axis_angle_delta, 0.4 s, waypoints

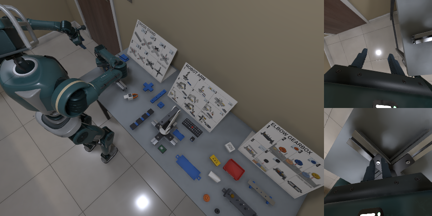R 454 44 58, -1 0 -100, 71 -71 -1, 18. L 494 276 169, 34 4 -94, -62 -74 -26, 60. Base. Camera -97 -740 1158, 41 20 -89, 53 -85 5

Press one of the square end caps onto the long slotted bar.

right position: 0.0 0.0 -0.1; rotation: 0.00 -0.01 1.00 57.1
left position: 0.0 -0.1 0.0
base: 0.0 0.0 0.0
